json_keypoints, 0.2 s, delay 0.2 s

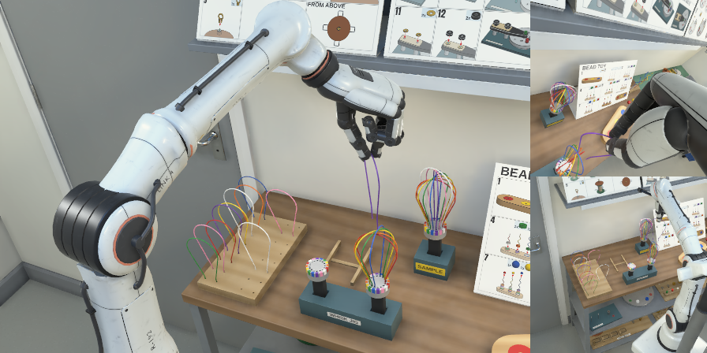R 493 -313 449, 1 0 -100, 24 -97 0, 0, tips 21 54 177, 23 75 179, 9 62 100, -14 58 89, -30 57 81. Base. Camera -477 -362 1098, 79 21 -57, 15 -98 -14
{"arm": {"points": [491.8, -313.7, 569.1, 490.6, -303.7, 449.1, 495.5, -323.1, 449.1], "thumb": [21.3, 54.5, 176.9], "index": [23.3, 74.8, 178.9], "middle": [8.6, 61.6, 100.3], "ring": [-13.8, 57.9, 89.2], "little": [-29.9, 56.6, 80.9]}, "base": [0.0, 0.0, 0.000]}

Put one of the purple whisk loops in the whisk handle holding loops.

{"arm": {"points": [490.1, -318.6, 561.2, 490.5, -307.8, 441.3, 495.5, -327.4, 441.3], "thumb": [22.3, 59.5, 175.9], "index": [23.7, 72.1, 178.2], "middle": [8.6, 61.6, 97.7], "ring": [-13.8, 57.9, 87.2], "little": [-29.9, 56.6, 79.4]}, "base": [-0.1, 0.0, 0.000]}
